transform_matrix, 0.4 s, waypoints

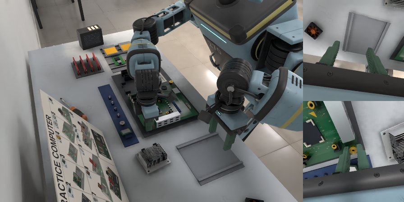R 507 135 43, 1 -1 -100, 11 99 0, 16. L 383 374 172, 0 0 -100, 1 -100 0, 60. Base. Camera 739 734 732, -29 -69 -66, -92 40 -2
right matrix: -0.994 0.105 0.007 0.507 0.105 0.994 -0.006 0.135 -0.008 -0.005 -1.000 0.043; gripper: 0.016
left matrix: 1.000 0.006 0.003 0.383 0.006 -1.000 -0.001 0.374 0.003 0.001 -1.000 0.172; gripper: 0.060
base: 0.000 0.000 0.000

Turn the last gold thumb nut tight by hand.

right gripper: 0.031
